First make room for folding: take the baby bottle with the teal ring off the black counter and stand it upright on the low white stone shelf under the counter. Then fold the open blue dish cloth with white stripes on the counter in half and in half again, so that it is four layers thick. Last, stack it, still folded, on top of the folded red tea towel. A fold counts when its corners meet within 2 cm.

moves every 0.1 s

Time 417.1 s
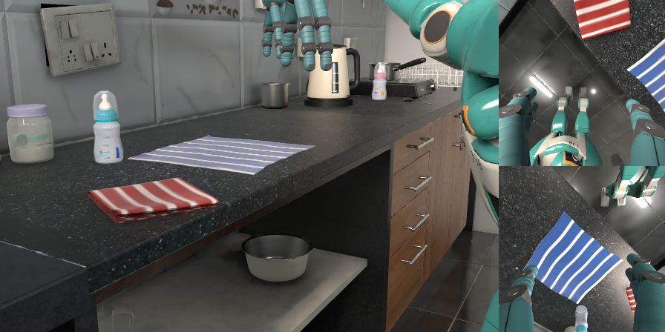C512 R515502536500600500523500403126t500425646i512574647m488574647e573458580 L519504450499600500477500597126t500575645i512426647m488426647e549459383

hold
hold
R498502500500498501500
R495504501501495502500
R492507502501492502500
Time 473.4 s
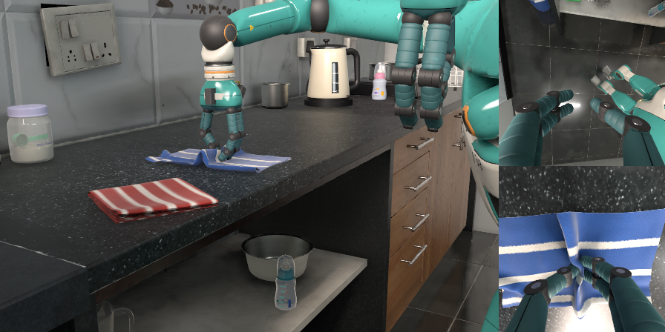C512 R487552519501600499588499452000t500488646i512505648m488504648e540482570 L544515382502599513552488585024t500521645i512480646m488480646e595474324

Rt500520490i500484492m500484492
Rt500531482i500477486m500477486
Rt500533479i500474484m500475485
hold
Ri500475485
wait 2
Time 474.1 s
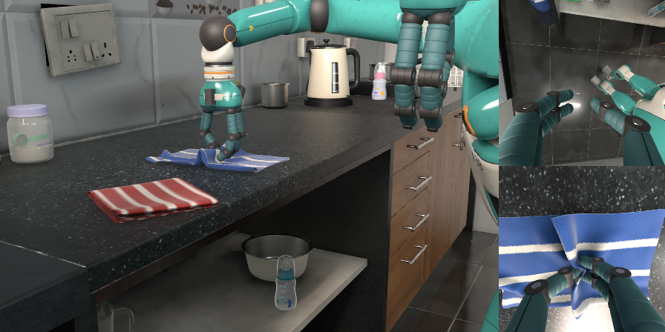C512 R487552519501600499588499452000t500491645i512504647m488503646e540482570 L544515382502599513552488585024t500521645i512480646m488480646e594474324

R500490501
R499477501
R496468502500500501500 L500500500
R493467504501500502500
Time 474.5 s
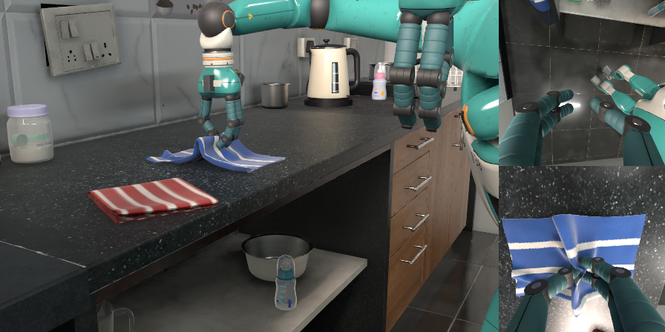C512 R486544520501600500588499452000t500491645i512504647m488503646e541480570 L544515382502599513552488585024t500521645i512480646m488480646e594474324

R486466507502500503500
R481467510502500504500
R477469513503500505500
R474471515504500506500e494492492
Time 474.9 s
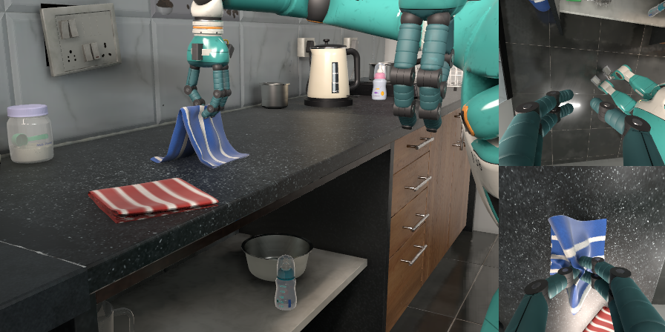C512 R478529524495600503588506453000t500491645i512504647m488503646e540477568 L544515382502599513552488585024t500521645i512480646m488480646e595474324

R473472515504500506500e495491492
R473473515504500506500
R476476514504500506500
R480480511503500505500
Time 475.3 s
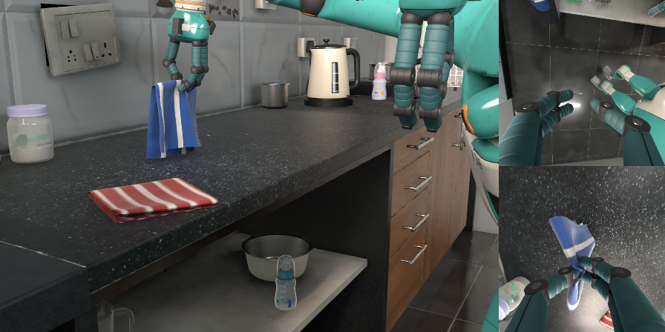C512 R466517530486599508587516453000t500491645i512504647m488503646e537473564 L544515382502599513552488585024t500521645i512480646m488480646e595474324

R489487506
R497496502
hold
R500501500500500501500
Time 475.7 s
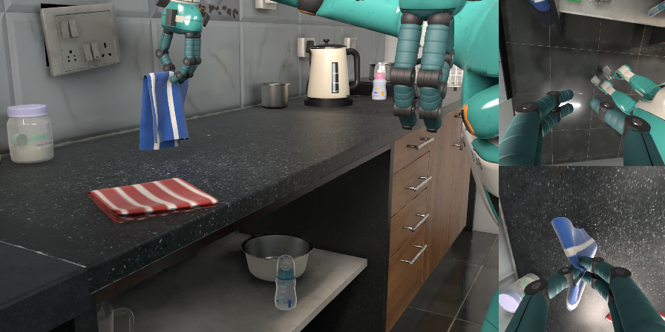C512 R463514532484598509587518453000t500491645i512504647m488503646e536473563 L544515382502599513552488585024t500521645i512480646m488480646e595474324

hold
hold
R500500500
hold
